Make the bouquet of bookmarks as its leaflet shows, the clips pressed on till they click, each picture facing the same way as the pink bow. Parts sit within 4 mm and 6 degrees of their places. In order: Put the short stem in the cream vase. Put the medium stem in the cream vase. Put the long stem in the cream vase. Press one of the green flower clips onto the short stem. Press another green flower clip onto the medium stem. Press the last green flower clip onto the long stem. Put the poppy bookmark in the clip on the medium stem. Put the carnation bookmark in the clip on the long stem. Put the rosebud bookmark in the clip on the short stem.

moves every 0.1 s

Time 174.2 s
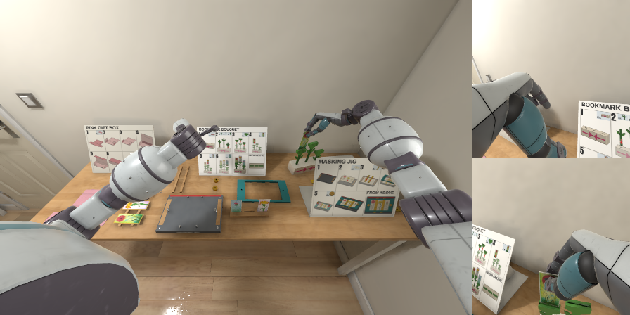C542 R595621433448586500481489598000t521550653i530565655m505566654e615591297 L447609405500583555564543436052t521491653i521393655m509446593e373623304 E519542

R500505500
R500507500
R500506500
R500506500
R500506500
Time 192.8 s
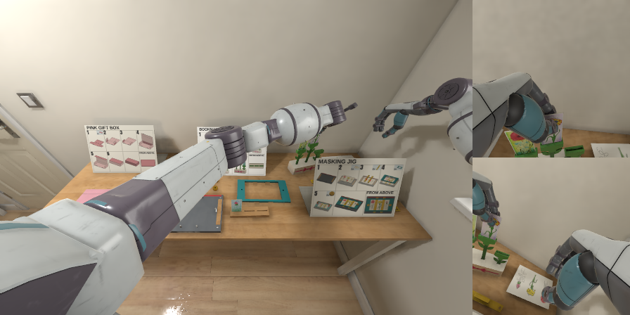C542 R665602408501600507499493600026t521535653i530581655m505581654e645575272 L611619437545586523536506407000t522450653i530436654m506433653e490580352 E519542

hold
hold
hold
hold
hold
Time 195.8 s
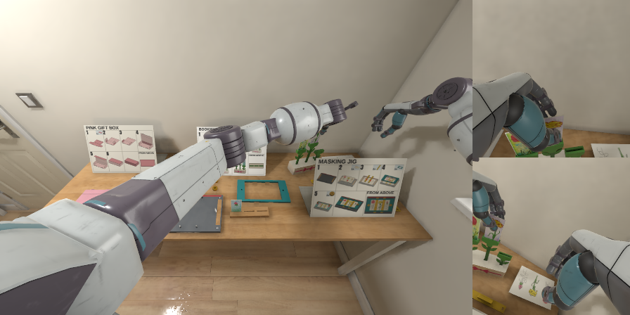C542 R659601406501600507499493600026t521535653i530581655m505581654e646577268 L610617436545586523536506407026t521465653i530419654m506419654e489579351 E519542

R445500480 L487470498500500501500
R445500480 L477466501502500502500
R445501481 L465469507504500504500e468487514
R446502482500500501500e504506488 L454478514505499505500e460489514
R445501482 L450482518506499505500e458492513
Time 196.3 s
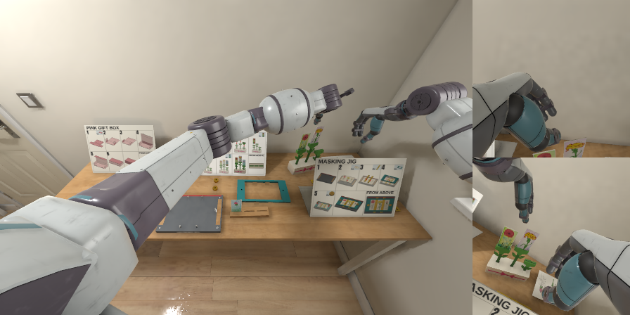C542 R631601396501600508499492600026t521535653i530581655m505581654e649582259 L595602439540587528537513408026t521465653i530419654m506419654e475574358 E519542

R446499482 L448486519506499506500e457495510
R445501481 L447491519506499506500e457496508
R446500481 L448492520507500506500e457496506
R446500481 L448493520507500506500e458496505
R446500482 L448495520506499506500e459497503
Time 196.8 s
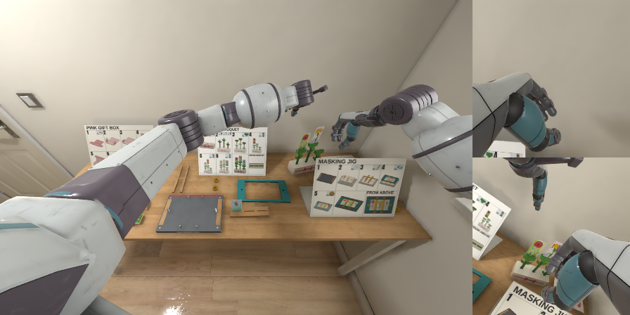C542 R602601386501600508499492600026t521535653i530581655m505581654e649586258 L568596450531586540535528411026t521465653i530419654m506419654e453572362 E519542

R446501482 L448496520506499505500e460497502
R446500482 L448494521507499505500e460496500
R446502481 L448494520507499506500e461496498
R446504481500499500500 L459496515505499505500e470497498
R447507481 L479498508
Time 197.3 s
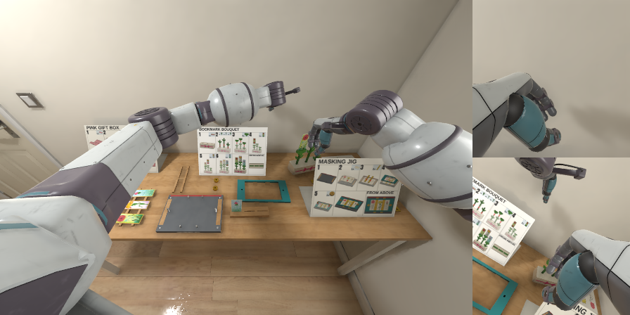C542 R574602376501600508499492600026t521535653i530581655m505581654e644590264 L541593461522584550534542415026t521465653i530419654m506419654e433570362 E519542

R447510482
R449514483
R450518483500500501500
R450521483
R451526483e479519515
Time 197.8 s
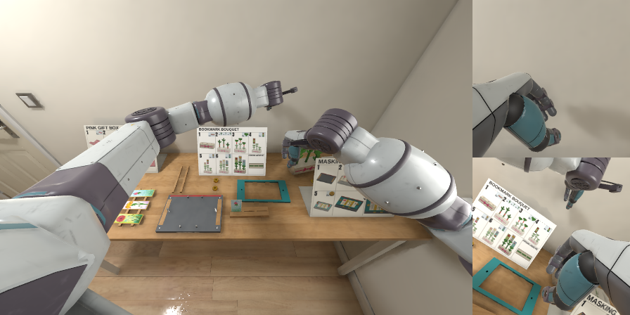C542 R546610367500600509499491600026t521535653i530581655m505581654e634599273 L540593461522584550534542416026t521465653i530419654m506419654e432570361 E519542

R454530484e478519513
R458535485
R461538486
R462540487
R462541487
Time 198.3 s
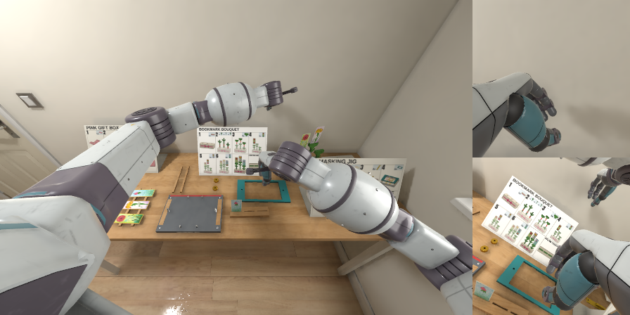C542 R524628359500600508499492600026t521535653i530581655m505581654e622611277 L540593461522584550534542416026t521465653i530419654m506419654e432570361 E519542

R465543488e478525500
R470546489e482523496
R479536492
R490518496
hold
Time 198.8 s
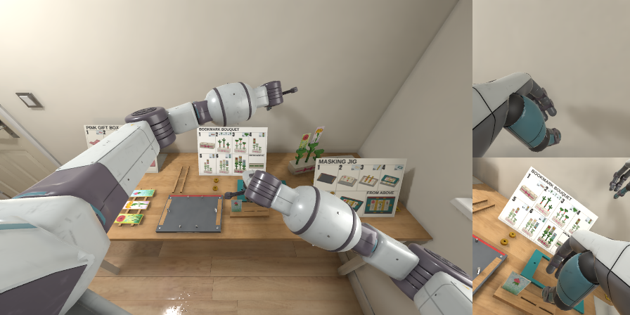C542 R511647355500600508499492600026t521535653i530581655m505581654e613622276 L540593461522584550534542416026t521465653i530419654m506419654e432570361 E519542

hold
hold
hold
hold
R500500501
L499500500
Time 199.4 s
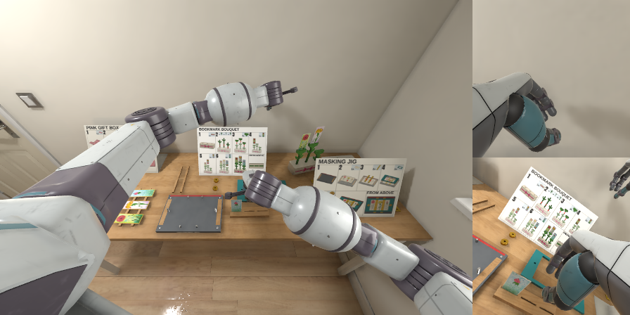C542 R511647355500600508499492600026t521535653i530581655m505581654e613622276 L540593461522584550534542416026t521465653i530419654m506419654e432570361 E519542

hold
hold
hold
R480505501501499500500
R462511502
